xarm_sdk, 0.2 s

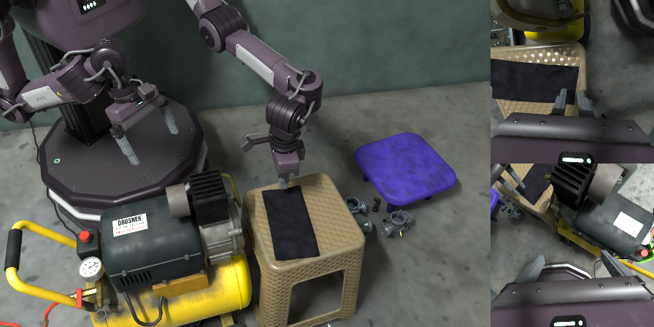R 345 -112 526, 34 0 -94, 0 -100 0, 110. L 580 55 409, -1 0 -100, -72 69 0, 21. Camera 936 -498 1187, -44 51 -74, 78 62 -3
right.set_servo_cartesian([344.9, -112.3, 526.4, 179.9, -19.7, 0.0])
right.set_gripper_position(850)
left.set_servo_cartesian([579.8, 54.5, 408.7, 179.8, -0.4, -133.9])
left.set_gripper_position(160)

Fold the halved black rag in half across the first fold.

right.set_servo_cartesian([344.8, -112.5, 526.5, 179.9, -19.7, 0.0])
left.set_servo_cartesian([578.1, 57.2, 397.8, 180.9, -0.4, -134.4])
